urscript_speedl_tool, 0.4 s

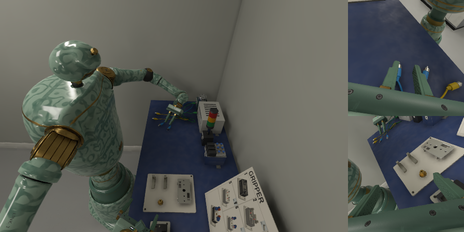R -100 708 229, 24 50 83, 88 24 -40, 110. L -13 783 821, -46 61 -65, -80 4 60, 30. Base. Camera 835, 2 66 75, 100 -3 0

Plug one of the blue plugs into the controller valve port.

speedl(in_tool([0.000, 0.000, 0.000, 0.00, 0.00, 0.00]), a=5) # right
rq_move(0) # right
speedl(in_tool([-0.061, -0.028, 0.065, 0.10, -0.05, -0.20]), a=5) # left
rq_move(186) # left
set_base([0.000, 0.000, 0.000])
